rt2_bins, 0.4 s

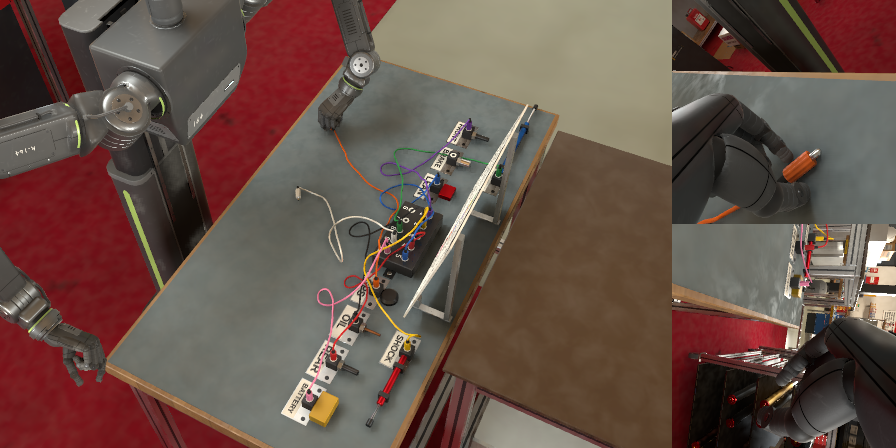R 155 -555 123, 44 -55 -71, 78 62 0, 12, tips 13 22 105, 13 57 105, 6 36 62, -8 34 56, -18 33 50. L 196 355 12, 0 0 -100, 54 84 0, 11, tips 13 -22 105, 13 -56 105, 5 -36 63, -9 -33 56, -18 -33 50. Base. Camera 900 -897 1381, -31 55 -78, 89 46 -3

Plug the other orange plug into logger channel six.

0 128 128 128 128 128 128 215 128 128 128 128 128 128 128 128 128 128 128 128 128 128 128 128 128 128 128 128 128 255 128 120 128 129 135 128 128 128 128 128 128 128 128 128 128 128 128 128
